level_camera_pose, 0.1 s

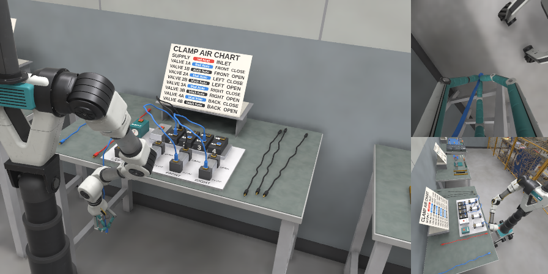R -399 1293 1441, 9 95 29, -97 15 -19, 3, tips 0 -9 200, 6 4 199, -7 5 200. Base. Camera 1803, 2 48 87, 100 -5 0
R400823610509595529403515481003t500500500i500500500m500500500 B500500500

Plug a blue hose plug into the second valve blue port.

R399815606509595529403515481000t500507497i493495497m510494496
